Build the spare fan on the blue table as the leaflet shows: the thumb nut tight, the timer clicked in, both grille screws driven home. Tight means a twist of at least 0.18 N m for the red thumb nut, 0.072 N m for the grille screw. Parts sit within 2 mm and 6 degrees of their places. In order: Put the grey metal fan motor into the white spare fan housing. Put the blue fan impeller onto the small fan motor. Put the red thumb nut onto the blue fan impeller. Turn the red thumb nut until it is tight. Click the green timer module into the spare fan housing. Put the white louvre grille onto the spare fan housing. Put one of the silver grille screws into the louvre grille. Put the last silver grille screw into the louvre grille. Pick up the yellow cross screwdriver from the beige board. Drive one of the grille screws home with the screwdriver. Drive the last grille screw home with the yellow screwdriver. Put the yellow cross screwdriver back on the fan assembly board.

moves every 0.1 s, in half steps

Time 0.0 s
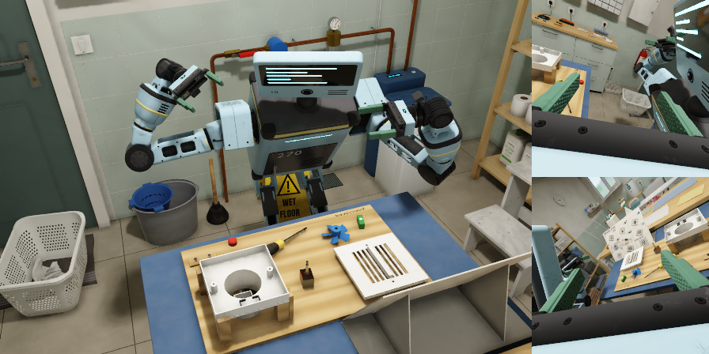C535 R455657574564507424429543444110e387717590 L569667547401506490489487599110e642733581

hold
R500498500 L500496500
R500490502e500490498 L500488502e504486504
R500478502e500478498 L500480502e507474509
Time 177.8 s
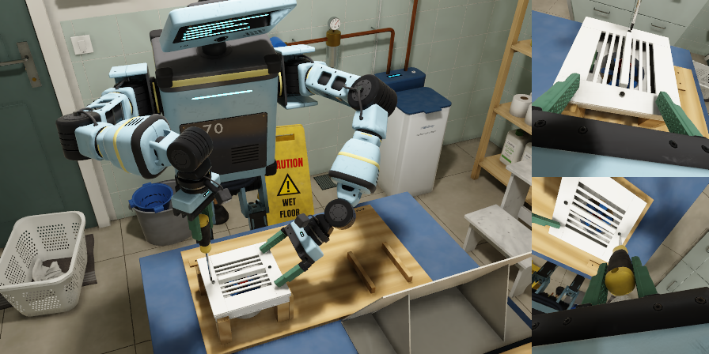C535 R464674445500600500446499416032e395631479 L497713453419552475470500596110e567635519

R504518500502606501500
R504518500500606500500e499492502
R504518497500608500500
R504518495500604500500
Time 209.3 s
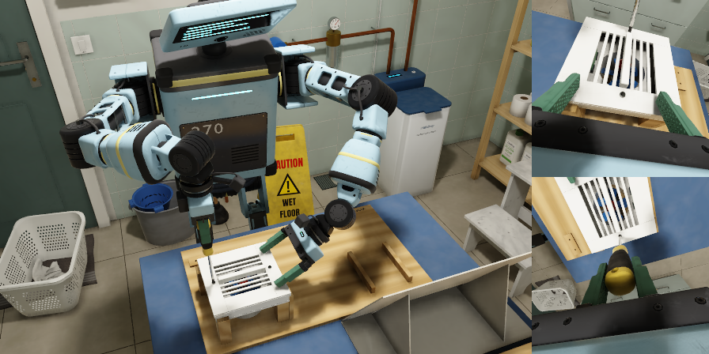C535 R465675444500600500515500401032e397636478 L497713452419552475470500596110e567635519

R500508500499604502500e495492502
R498508499500566500500
R499508497500526500500
hold
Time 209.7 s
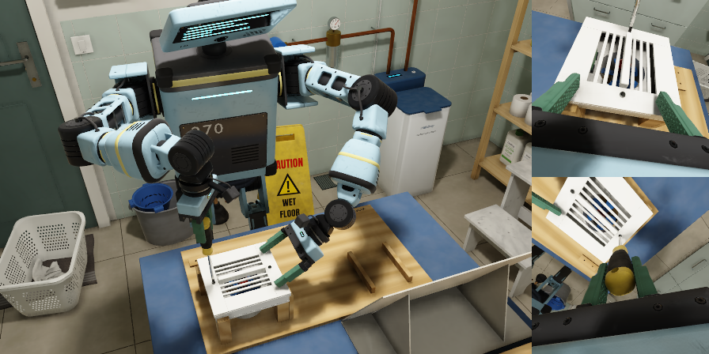C535 R465675444500600500476500403032e396634478 L497713452419552475470500596110e567635519

hold
R501508498500536500500
R501508498500566500500
R501508498500550500500
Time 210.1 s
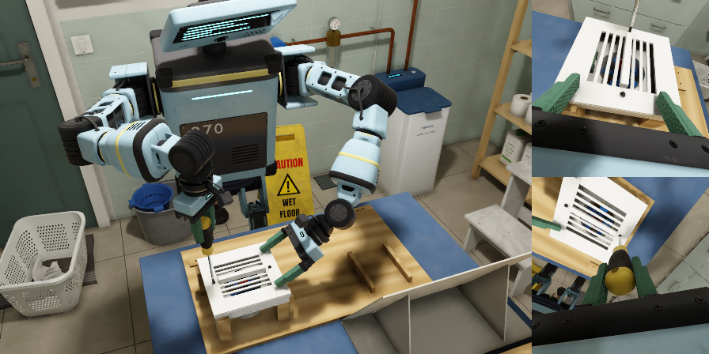C535 R465675444500600500450500413032e396634478 L497713452419552475470500596110e567635519

hold
R500508496500506500500
hold
R502506496500502500500
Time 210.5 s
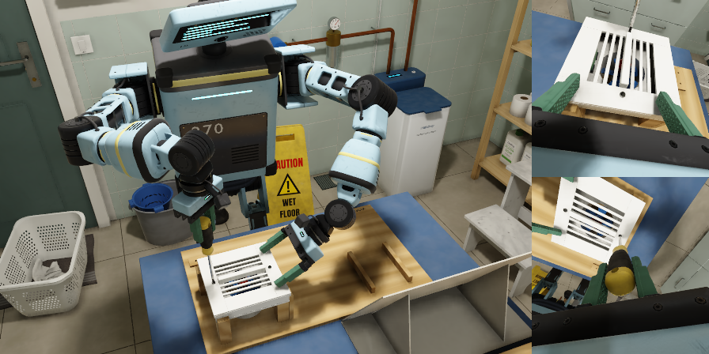C535 R465675444500600500447500415032e396634478 L497713452419552475470500596110e567635519

R501504498500498500500
R501500498500494500500
R499490497500494500500
R497478496501496498500 L501510503
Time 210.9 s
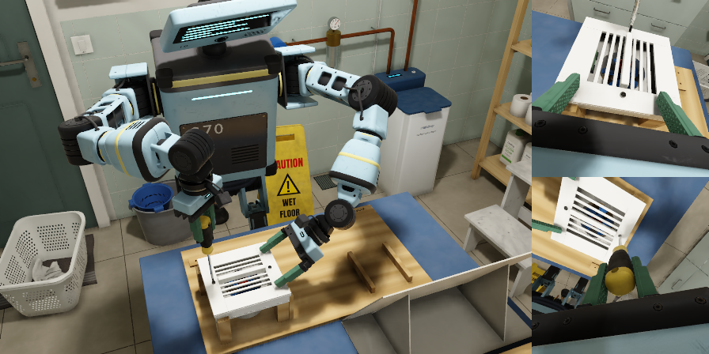C535 R465674444500600500450500413032e396634478 L497713452418552475470500596110e567635519

R486462496501490489500 L503494504
R473458501503480479500 L501472503501498498489
R466472522502470468500 L496436500498498499500
R466498548501464461500 L490416507496500500478
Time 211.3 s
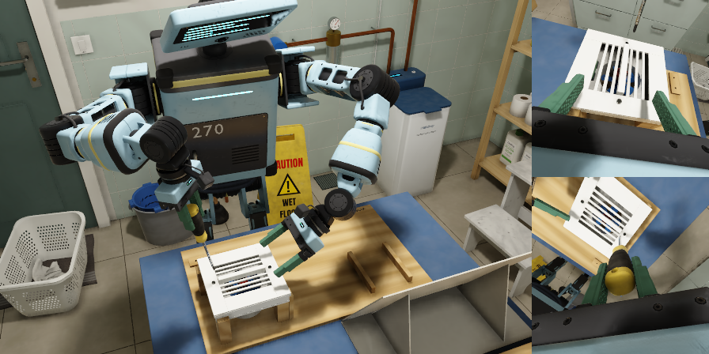C535 R460667447518598503467509406032e385634479 L497704453419552473469501595092e567628521

R469518567500464458500 L471424524496500500500
R474528574498464457500 L447442542496498500488
R478536576496464456500 L432454552493498501500
R480540577492464456500 L426458558493500501488
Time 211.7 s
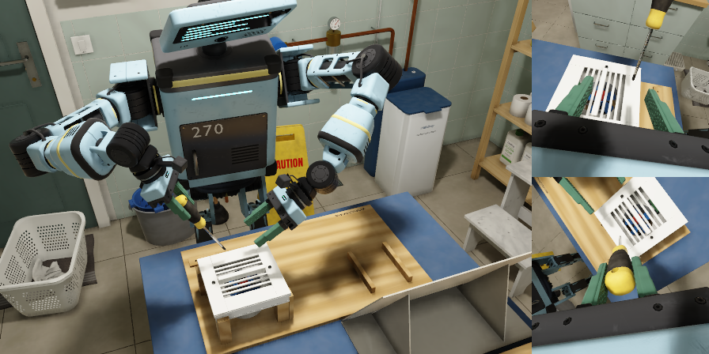C535 R455672461544590508494512401032e362646486 L487692460419551470468505595075e569618527

R482544576489466457500e406554560 L424462559495500502500
R484544572488470459500 L424462559495500502488
R489536557491478467500 L424464559494500499500
R495524535492486479500 L430466556494498499496
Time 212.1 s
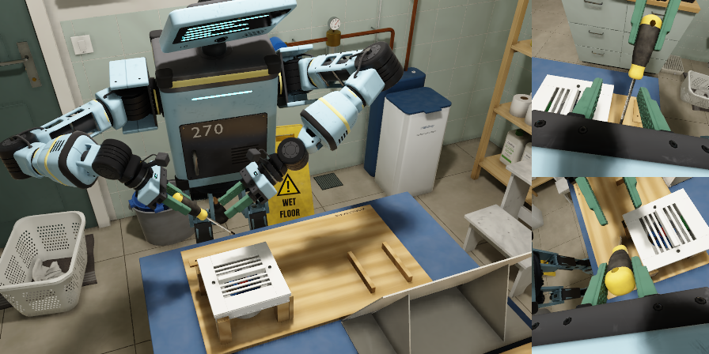C535 R451681477567573514519501402032e345656499 L468682475420549467468511594046e571617528

R499514517496494489500 L447474544
L465482528497500501500
L482490514
hold
